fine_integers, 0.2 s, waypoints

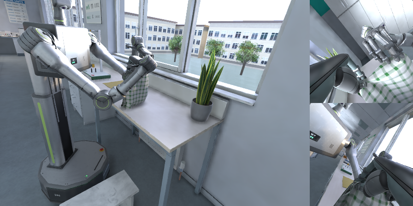R 496 10 1152, -41 52 -75, -39 65 66, 0, tips 17 47 148, 26 62 149, 10 62 151, -15 57 145, -32 59 130. L 596 112 1154, 17 -18 -97, -64 72 -25, 0, tips 20 -46 149, 26 -62 150, 6 -60 150, -15 -57 145, -32 -60 129. Camera 738 -1000 1380, -4 91 -41, 99 8 9
49635,1011,115159,7696,-26011,-9480,0,1686,4684,14780,2561,6227,14931,1028,6240,15138,-1473,5743,14465,-3237,5939,13037,59574,11189,115416,-10775,28223,-3554,0,1970,-4550,14859,2594,-6225,15026,622,-6021,15016,-1468,-5722,14465,-3237,-5996,12948

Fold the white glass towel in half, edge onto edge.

52124,-1442,114352,7390,-26234,-9457,0,2326,8788,12686,2306,4065,13913,620,4634,14243,-1493,5791,14491,-3308,5964,13028,62164,8744,114601,-10756,28216,-3374,38,2360,-8842,12668,2230,-3615,13790,548,-4715,14248,-1466,-5722,14466,-3230,-5992,12945
